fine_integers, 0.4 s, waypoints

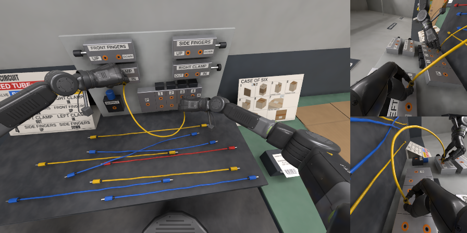R 616 -41 84, 70 20 -68, -11 98 18, 2, tips 12 34 124, 17 57 126, 6 45 62, -10 43 56, -22 42 51. L 584 215 265, 74 -10 -66, -18 92 -34, 2, tips 13 -35 124, 17 -58 126, 6 -45 63, -10 -43 55, -22 -42 51. Base. Head 0 48. Camera 71 1 620, 67 0 -74, 0 -100 0
61579,-4069,8411,-413,23388,2604,172,1248,3442,12409,1704,5733,12554,641,4496,6228,-1028,4306,5567,-2185,4175,5059,58400,21544,26512,-3927,22795,-3154,160,1270,-3488,12397,1688,-5771,12579,634,-4526,6269,-1004,-4336,5544,-2192,-4167,5073,0,0,0,1,8377

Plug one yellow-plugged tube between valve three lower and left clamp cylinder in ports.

62138,-4217,8542,-358,23381,2585,0,1948,7394,10257,2446,1882,10103,635,4502,6324,-1061,4349,5619,-2146,4176,5067,59115,21914,26693,-3935,22759,-3153,0,2168,-7588,10096,2441,-1921,10129,631,-4532,6267,-1017,-4365,5520,-2154,-4166,5076,11,-48,-4,-6,8375
